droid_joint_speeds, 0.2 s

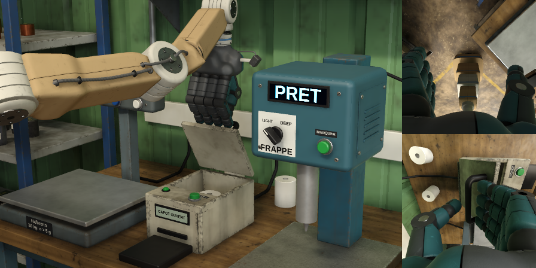R joints 59 65 38 -141 114 13, 520 -705 1149, 0 0 -100, -71 71 0, 30, tips 0 -30 181, 43 26 183, 14 26 183, -14 26 183, -43 26 183. L joints 99 0 25 21 -116 118, 660 -25 1230, 0 0 -100, 0 -100 0, 156, tips 0 97 180, 43 -93 183, 14 -93 183, -14 -93 183, -43 -93 183. Torso joints 571. Camera -1014 -406 1504, 96 -15 -25, -16 -99 -2

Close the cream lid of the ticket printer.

[-0.12, 0.04, 0.18, 0.13, 0.07, 0.09, 0.81, 0.000, 0.000, 0.000, 0.000, 0.000, 0.000, 0.000, 0.000, 0.000, 0.000, 0.000, 0.000, 0.000, 0.000, 0.000, 0.00, 0.00, 0.00, 0.00, 0.00, 0.00, 0.00, 0.000, 0.000, 0.000, 0.000, 0.000, 0.000, 0.000, 0.000, 0.000, 0.000, 0.000, 0.000, 0.000, 0.000, 0.000, 0.000]
